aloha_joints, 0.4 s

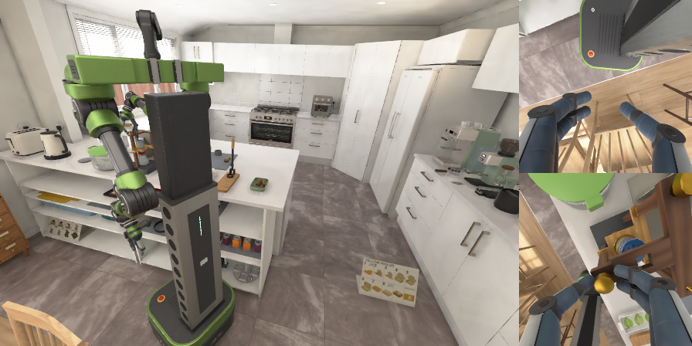R joints -1 67 39 41 -106 95, 772 -138 1222, 0 -1 -100, 13 -99 1, 28, tips 0 -24 144, 12 20 146, -12 22 146. L joints -4 -51 116 3 -105 4, 37 219 840, 0 0 -100, -100 0 0, 40, tips 0 29 145, 12 -28 146, -12 -28 146. Torso joints 767. Base. Camera -902 491 1675, 55 -71 -44, -78 -62 4
[-0.073, -0.889, 2.020, 0.047, -1.829, 0.072, 0.31, 0.000, 0.029, 0.145, 0.012, -0.028, 0.146, -0.012, -0.028, 0.146, -0.021, 1.161, 0.675, 0.714, -1.844, 1.660, 0.22, 0.000, -0.024, 0.144, 0.012, 0.020, 0.146, -0.012, 0.022, 0.146, 0.767, 0.000, 0.000, 0.000]

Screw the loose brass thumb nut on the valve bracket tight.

[-0.074, -0.889, 2.021, 0.048, -1.828, 0.073, 0.32, 0.000, 0.029, 0.145, 0.012, -0.027, 0.147, -0.012, -0.027, 0.147, -0.024, 1.265, 0.470, 0.705, -1.886, 1.454, 0.16, 0.000, -0.020, 0.144, 0.012, 0.014, 0.146, -0.012, 0.013, 0.146, 0.767, 0.000, 0.000, 0.000]
